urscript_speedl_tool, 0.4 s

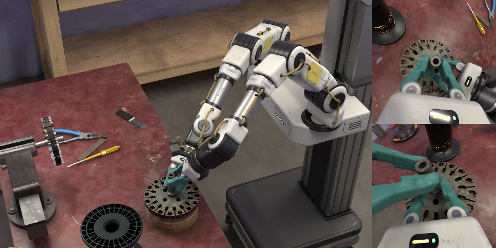R -48 1246 1242, -43 46 -78, -87 1 49, 20. L -46 1202 1233, -70 71 11, 15 -1 99, 18. Camera 1347, -1 63 77, 100 1 0

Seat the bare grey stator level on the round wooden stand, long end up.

speedl(in_tool([-0.020, 0.001, 0.012, 0.00, 0.00, 0.00]), a=5) # right
rq_move(255) # right
speedl(in_tool([-0.015, -0.001, 0.016, 0.00, 0.00, 0.00]), a=5) # left
rq_move(255) # left
